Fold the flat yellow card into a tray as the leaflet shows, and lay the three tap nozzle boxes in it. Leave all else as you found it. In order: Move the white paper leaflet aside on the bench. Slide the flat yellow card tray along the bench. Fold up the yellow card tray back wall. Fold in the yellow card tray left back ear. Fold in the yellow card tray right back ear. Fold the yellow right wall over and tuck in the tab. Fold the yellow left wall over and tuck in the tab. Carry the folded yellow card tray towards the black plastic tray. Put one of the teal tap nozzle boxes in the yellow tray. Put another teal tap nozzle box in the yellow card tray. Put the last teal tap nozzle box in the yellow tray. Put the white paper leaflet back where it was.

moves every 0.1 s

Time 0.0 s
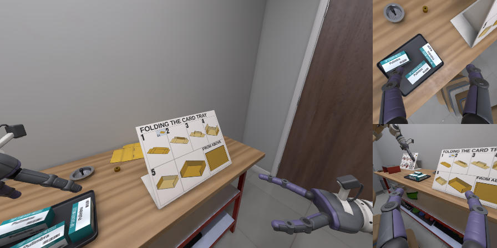C520 R549568310406507533534506594126t500426646i500574647e626586235 L416559307512590542599487499126t500575646i500426647e374506237 E486520

R500499499 L500499499
R500498499 L500497499
R500494498e500497502 L500494499e499499503
R499489498e499494502 L499490498e498497504
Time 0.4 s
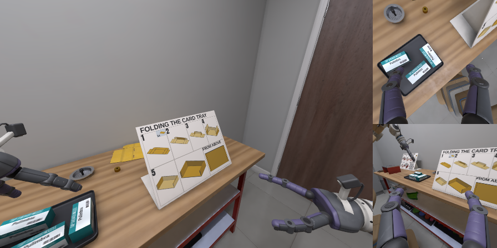C520 R549567310406507533534506594126t500426646i500574647e626586235 L416559307512590542599487499126t500575646i500426647e374506237 E486520

R499485499e498490502 L499486498e498493505
R499482499e499486502 L499482499e499488504
R500478499e499482503 L500478499e500484504
R500475498e500480503 L500476499e501482504
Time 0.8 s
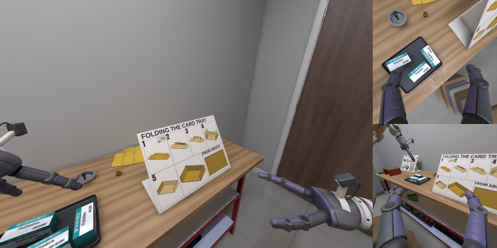C520 R549567311406507533534506594126t500426646i500574647e625588237 L415559308512590542599487499126t500575646i500426647e373509240 E486520

R500471499e501479504 L500472499e502480503
R500473499e501479504 L500473499e502479502
R500478499e500481502 L500478498e501481501
R499478499e500481502 L500479498e500481501
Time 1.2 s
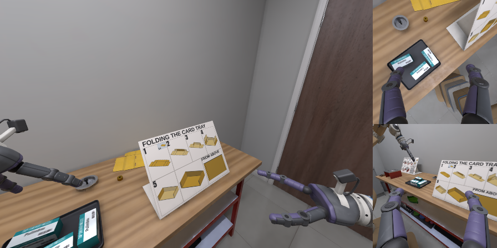C520 R549566312406507533534506594126t500426646i500574647e625588239 L415557309512590542599487499126t500575646i500426647e373510241 E486520

R499478499e500480502 L500478499e501480500
R500478498e500480501 L499478499e501479500
R500480498e499481500 L499480499e500480500
R500478499e499480501 L500479498e500480500
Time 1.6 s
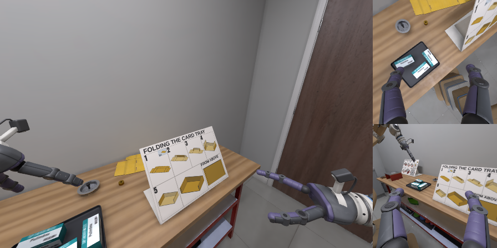C520 R548566312406507533534506594126t500426646i500574647e625589240 L415558309512590541599487499126t500575646i500426647e373510242 E486520

R499476499e500478502 L500476499e501478500
R500476499e500478502 L500476499e501478500
R500478499e500479501 L499478499e500479500
R500477499e500479502 L500478498e500479500
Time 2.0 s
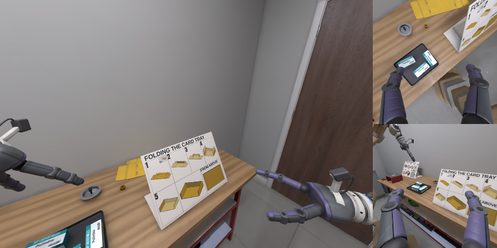C520 R548566313406507533534506594126t500426646i500574647e625590241 L415558310512590541599487499126t500575646i500426647e373510243 E486520

R499477498e500479502 L500477499e500479500
R499477498e500479501 L500478499e500479500
R499478499e499479501 L499479499e500479500
R500478499e499479501 L499478498e500479500
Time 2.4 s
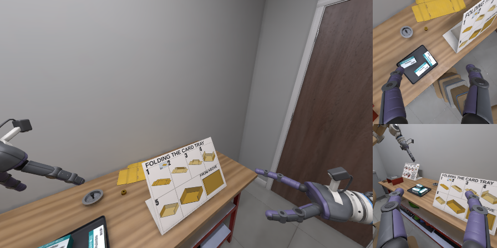C520 R548566314406507533534506594126t500426646i500574647e624590242 L415558311512590541599487499126t500575646i500426647e373510243 E486520

R500476499e500479501 L499476498e500478500
R500475498e500478502 L500475499e501478501
R500476498e500478502 L500476499e501478501
R499477499e500479501 L500477499e500479501
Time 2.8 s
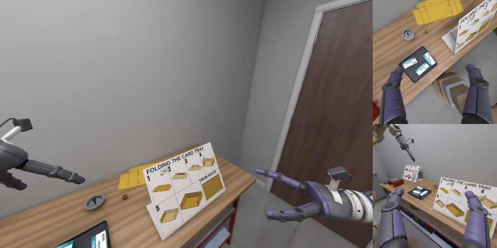C520 R548566314406507533534506594126t500426646i500574647e624590242 L415558311512590541599487499126t500575646i500426647e373510243 E486520

R499477499e500479501 L499478498e500479500
R500478499e499480501 L499479498e500479500
R500477498e499480502 L499477499e500478500
R499477498e499479501 L500477499e500478501
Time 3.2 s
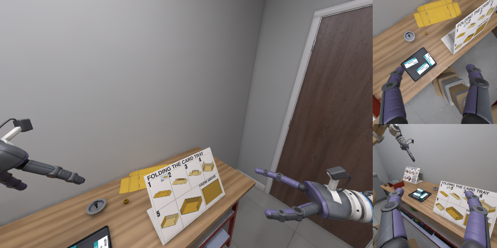C520 R548566314406507533534506594126t500426646i500574647e624591243 L415558311512590541599487499126t500575646i500426647e373510243 E486520

R499476498e500477501 L500476499e500477501
R500476499e500477501 L500477498e500478500
R500478499e499479501 L499478498e500479500
R500481498e498480500 L499481498e499480501
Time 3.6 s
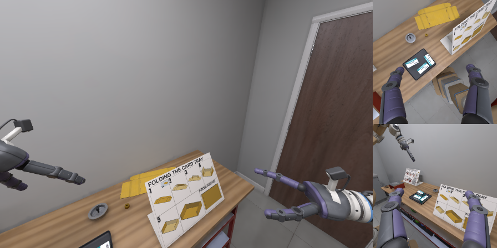C520 R548567315406507533534506594126t500426646i500574647e623591243 L414559311512590542599487499126t500575646i500426647e373510243 E486520

R499485498e498484499 L500486499e499484501
R499489498e499489501 L500490499e500489501
L499495498
R500497499
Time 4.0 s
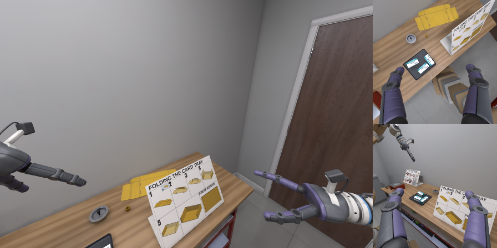C520 R548568314406507533534506594126t500426646i500574647e623591243 L414560311512590541599487499126t500575646i500426647e373510244 E486520

hold
hold
hold
B501497502
B505490507
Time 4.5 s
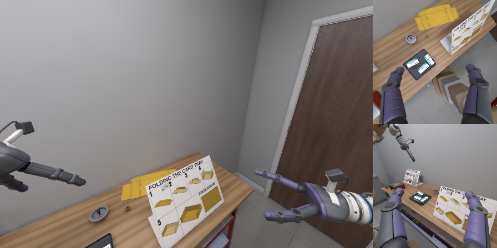C520 R548568315406507533534506594126t500426646i500574647e623591243 L415560311512590542599487499126t500575646i500426647e373510244 E486520

B510481513
B514472519
B519462526
B523455531
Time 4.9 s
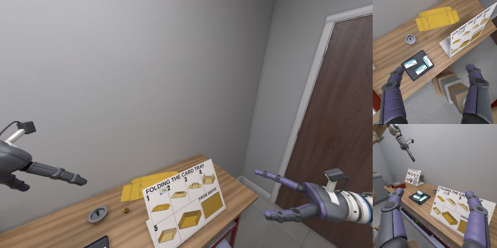C520 R548568315406507533534506594126t500426646i500574647e622591241 L415560312512590542599487499126t500575646i500426647e372510244 E486520

B527448536
B530443539
B532441541
B534436545
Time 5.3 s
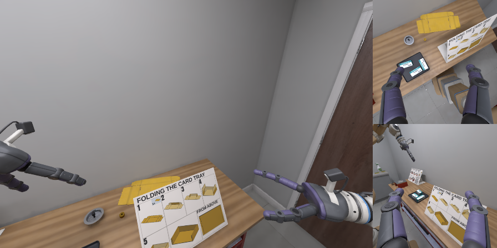C520 R548568315406507533534506594126t500426646i500574647e620591239 L414560312512590542599487499126t500575646i500426647e371510244 E486520

B534435545
B534436545
L501498498 B533439543
B530443540
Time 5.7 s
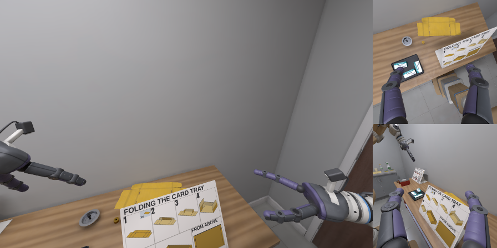C520 R548568315406507533534506594126t500426646i500574647e620591239 L414559311512590541599487499126t500575646i500426647e370510243 E486520

B527448536
B524454532
B521460527
B516469521
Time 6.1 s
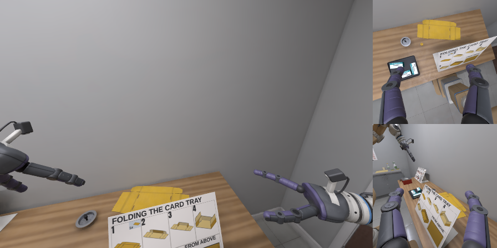C520 R547568314406507533534506594126t500426646i500574647e621591240 L414559311512590541599487499126t500575646i500426647e371510242 E486520

B511478515
B505489508
hold
hold
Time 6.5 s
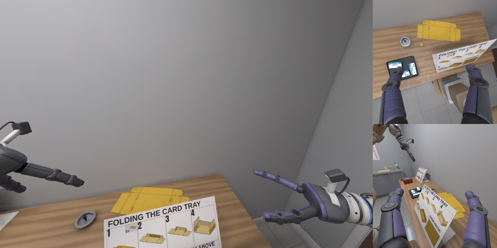C520 R547568314406507533534506594126t500426646i500574647e622591242 L414559311512590542599487499126t500575646i500426647e372510242 E486520

hold
hold
hold
hold
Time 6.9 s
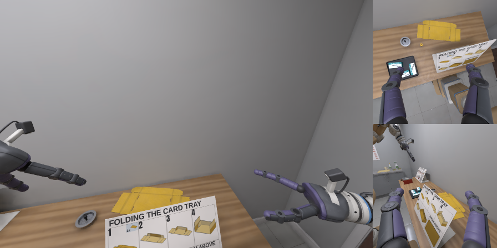C520 R548568315406507533534506594126t500426646i500574647e623591243 L415559311512590541599487499126t500575646i500426647e373510243 E486520

hold
hold
hold
hold
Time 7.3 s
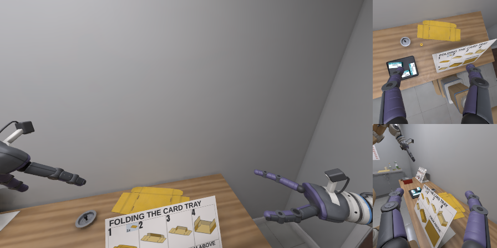C520 R548568315406507533534506594126t500426646i500574647e623591243 L415559311512590542599487499126t500575646i500426647e373510244 E486520

E501502
E508519
E521549
E535582
E545603
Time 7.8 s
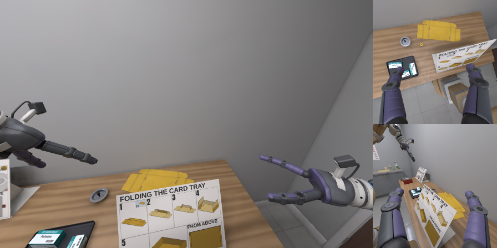C528 R553565312408507539539506592126t500426646i500574647e624588236 L420556317515590541599487493126t500575646i500426647e374506252 E490529

E545603
E535581
hold
hold
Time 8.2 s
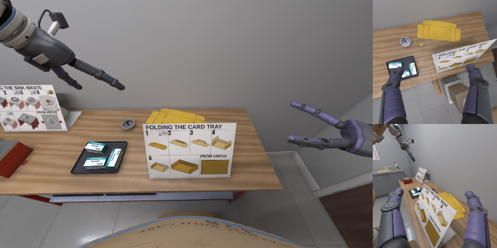C550 R566557306415507553553506584126t500426646i500574647e623581220 L435549332521590538597487478126t500575646i500426647e379499275 E499550

hold
hold
hold
hold
hold
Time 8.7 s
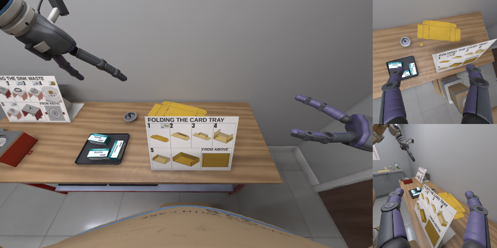C551 R566557306416507554554506584126t500426646i500574647e623580219 L436549333521590538596487477126t500575646i500426647e380499276 E500552

R483506512497494498500t500510500i500490500
R468514526494489495500t500512500i500488500
R461518533492487494500t500511500i500489500
R463519532492487494500t500508499i500490499
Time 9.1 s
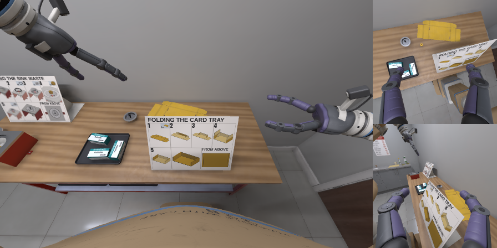C551 R554563316409516539541510591105t500439646i500561647e630573234 L436549333521590538596487477126t500575646i500426647e380499276 E500552

R465518529493488494500t500506500i500489500e504481562
R467517529493489494500t500505500i500489500e488497566
R464517530493488494500t500506500i500488500e474504572
R461518531492487494500t500507500i500489500
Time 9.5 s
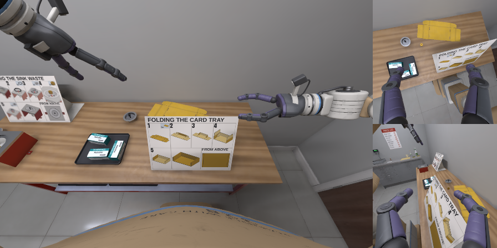C551 R540571328405526520525517595083t500446646i500547647e626570261 L436548333521590538596487477126t500575646i500426647e380499276 E500552

R459518532492487493500t500508500i500489500
R458518533492486492500t500508500i500489500
R458518532492486492500t500508500i500495500e452466566
R460518529492487493500t500508500i500496500e449455558
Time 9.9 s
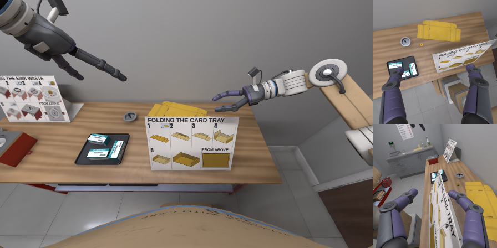C551 R523580341406535497507528596063t500457646i500537647e609563288 L436549332521590538596487477126t500575646i500426647e380498275 E500552

R463517529494489494500t500508500e439450552
R465516528496493495500t500504500e431455542
R468515526498497496500t500505500e426465529
R479509517500499497500t500503499i500494499e444479516
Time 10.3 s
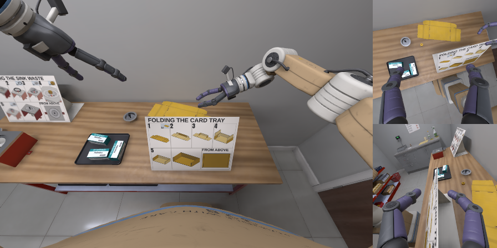C551 R510587352409539485499534594054t500464646i500535647e583545305 L436549332521590538596487477126t500575646i500426647e380499275 E500552

R491502507t500502500i500499500
hold
hold
hold
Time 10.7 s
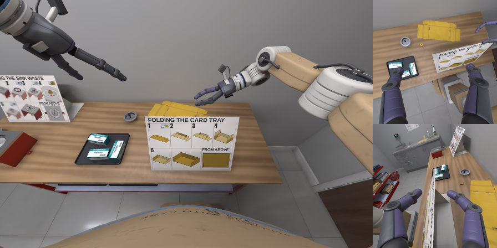C551 R509588353410540485499533595052t500465646i500534647e577543307 L436548332521590538596487477126t500575646i500426647e380498275 E500552

hold
hold
R500497495
R500497494
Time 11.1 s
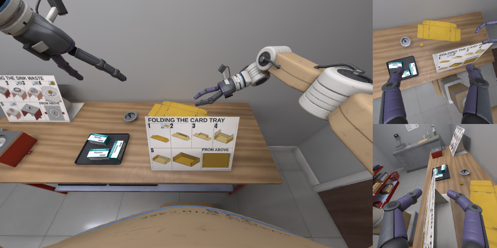C551 R509587353410540486500533595052t500465646i500534647e577543306 L436548332522590538596487477126t500575646i500426647e380498275 E500552

hold
hold
hold
R500501495t500501500i500498500
R498513492t500505500i500495500
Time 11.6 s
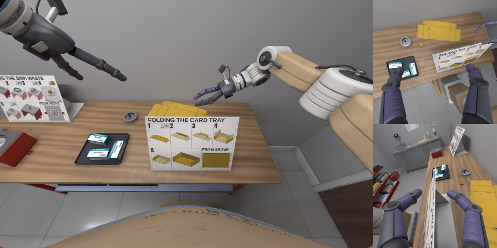C551 R509588352410540486500533595052t500465646i500533647e578544306 L436548332522590538596487477126t500575646i500426647e380498275 E500552

R496526488500500501500t500505500i500495500
R495530485t500505500i500494500
R495526484t500501500i500498500
R495523485t500508498i500489497
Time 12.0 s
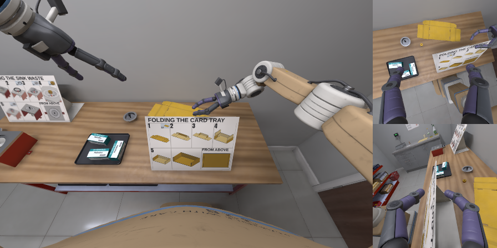C551 R506599348409540485499533594040t500470646i500528647e579553304 L436548332522590538596487477126t500575646i500426647e380498275 E500552

R495522485t500503500i500498500
R494522484t500506499i500491498
R495520485t500499501i500503501
R497512490
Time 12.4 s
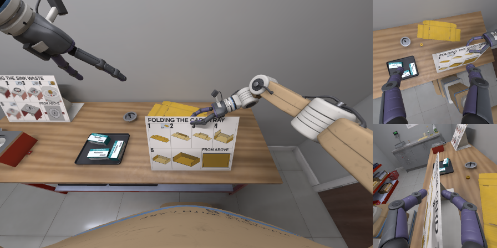C551 R504608343409540485499533594028t500476646i500521646e581561302 L436548332522590538596487477126t500575646i500426647e380498275 E500552

hold
R500499497
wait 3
R501498497
hold
hold
R501498497
hold
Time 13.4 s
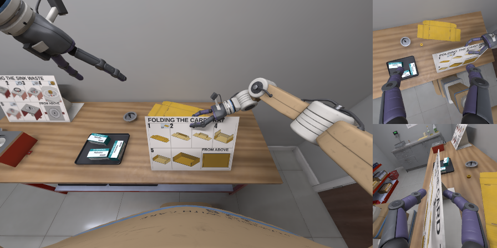C551 R504610343409540486499533594035t500474646i500525646e581562301 L436548332521590538596487477126t500575646i500426647e380498275 E500552

hold
Rt500506500i500495500
hold
Rt500506500i500495500
Rt500506500i500495500
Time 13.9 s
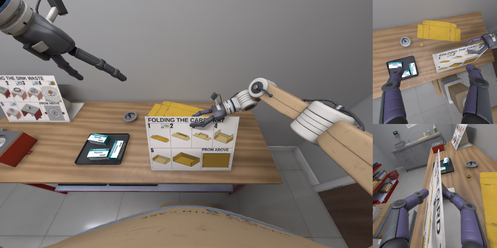C551 R504610343409540486499533594024t500480646i500521647e581562301 L436548332521590538596487477126t500575646i500426647e380498275 E500552

Rt500506500i500495500
Rt500506500i500495500
Rt500506500i500495500
Rt500506500i500495500
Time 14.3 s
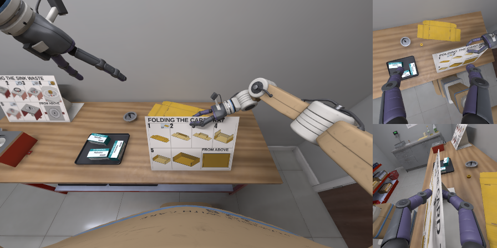C551 R504610343409540486499533594011t500487646i500515647e581562301 L436548332521590538596487477126t500575646i500426647e380498275 E500552

Rt500506500i500495500
Rt500506500i500500499
Rt500503499i500495498
Rt500509495i500484493
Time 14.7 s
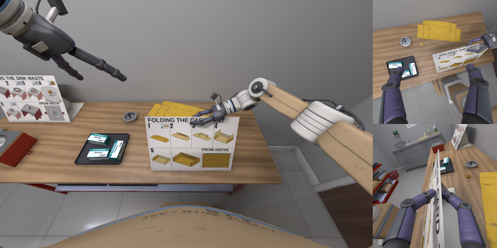C551 R504610343409540486499533594002t500494646i500514646e581562301 L436548332521590538596487477126t500575646i500426647e380498275 E500552

Rt500516490i500471485
Rt500517489i500471484
Rt500518489i500471483
Rt500518489i500470483
Ri500470482
R500495491t500519488i500469481
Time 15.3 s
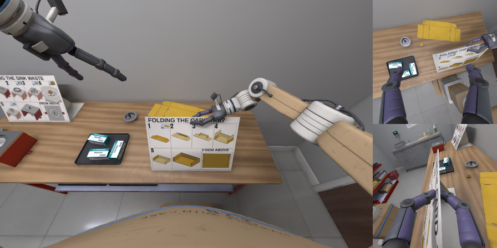C551 R504610342409540486499533594000t500496644i500510645e581562301 L436548332522590538596487477126t500575646i500426647e380498275 E500552

R500489479t500520488i500468481
R502486470501500500500
R503485466i500467480
R502480470
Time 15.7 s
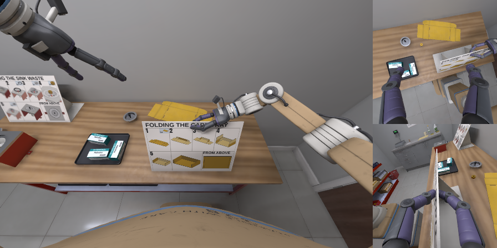C551 R504605331410541486500532595000t500496644i500509645e592571294 L436548332522590538596487477126t500575646i500426647e380498275 E500552

R501469477e517500492
R505461490500502501500
R513458502500506501500
R525469511499511500500
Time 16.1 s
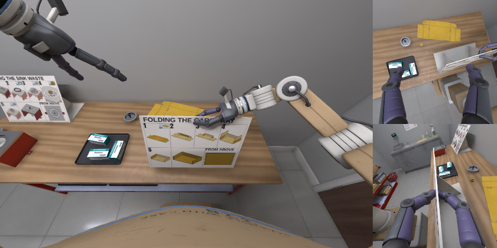C551 R507591329409540492506532595000t500496644i500509645e600570290 L436549332522590538596487477126t500575646i500426647e380499275 E500552

R537482519500517501500
R545493523500521501500
R547498524500522501500
R545499525500522500500
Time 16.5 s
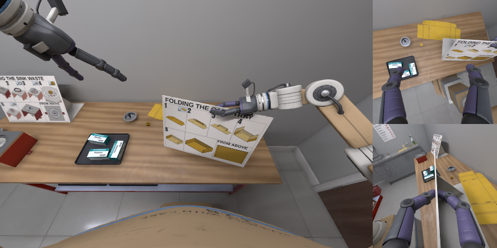C551 R525589340410540518532532589000t500496644i500509645e611571281 L436549332522590538596487477126t500575646i500426647e380499276 E500552

R544499525500522500500
R544498525500522500500
R543498524500522500500
R544498525500523500500
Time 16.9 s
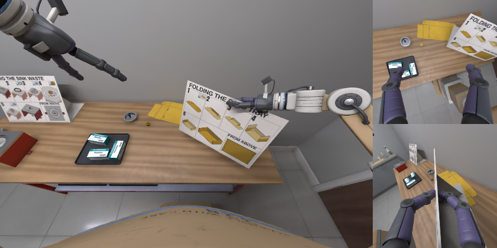C551 R544589352420540545558532574000t500496644i500509645e619571272 L436549332522590538596487477126t500575646i500426647e380499276 E500552

R544498525500523500500
R543498525501523500500
R544498526501523500500
R543498526500523500500
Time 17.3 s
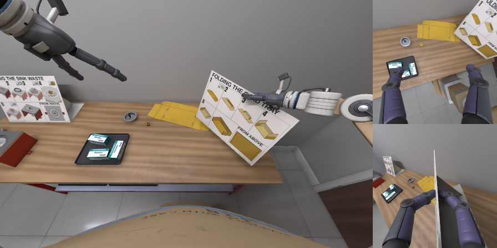C551 R562588364438540568579532553000t500496644i500509645e623572265 L436549333521590538596487477126t500575646i500426647e380499276 E500552

R542498525500522500500e495509498
R542498526501523500500e491512501
R542499526500523500500e490512504
R542497526500523500500e485514508
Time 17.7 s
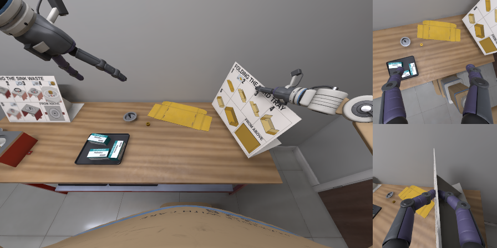C551 R581588375462540583591533526000t500496644i500509645e621575265 L436549333521590538596487477126t500575646i500426647e380498276 E500552

R541497526501522500500e478519512
R532498520500518500500e478517512
R515499509500510499500
R503498502
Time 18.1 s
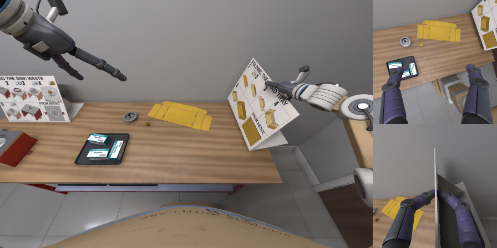C551 R592588382480540590594532507000t500496644i500509645e614581268 L436548332521590538596487477126t500575646i500426647e380498275 E500552

hold
R498498498
hold
hold
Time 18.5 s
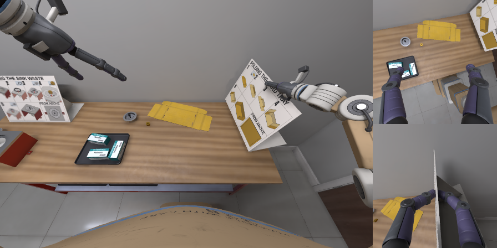C551 R592588382480540590594532507000t500496644i500509645e614581268 L436548332521590538596487477126t500575646i500426647e380499276 E500552

R497497500
hold
hold
hold
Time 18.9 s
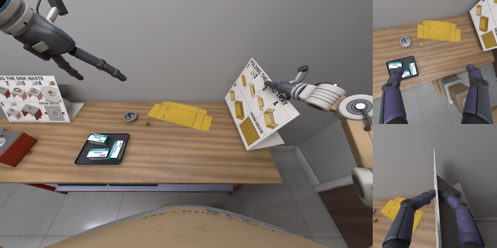C551 R592588383480540590594532507000t500496644i500509645e614581268 L436548332521590538596487477126t500575646i500426647e380499275 E500552

R499513498500500501500e489510500
R499527498e484517497
R499531498
R500525499
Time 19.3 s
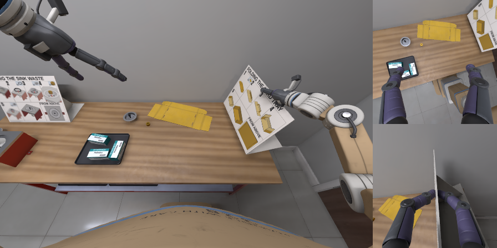C551 R592599383479540590594533507000t500496644i500509645e610586266 L436549332521590538596487477126t500575646i500426647e380499276 E500552

R503520499
R507517499
R515511499
R520508499
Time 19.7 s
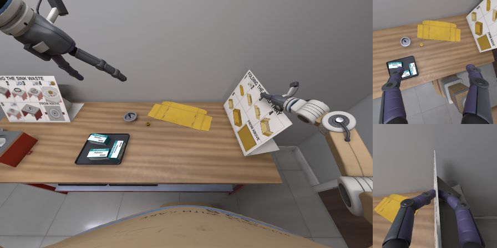C551 R596605383480539590594533507000t500496644i500509645e609588265 L436549332521590538596487477126t500575646i500426647e380499276 E500552

R522508499
R521507499
R519507499
R517506500
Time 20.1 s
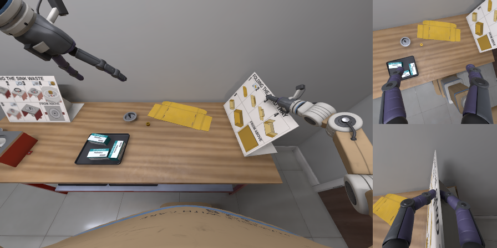C551 R605609384480539590594533507000t500496644i500509645e611585265 L436549333521590538596487477126t500575646i500426647e380499276 E500552

R511503499
hold
R500498499
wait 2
Rt500515491i500474485
Rt500505497i500490496
Rt500499500i500501500
Rt500497500i500503500
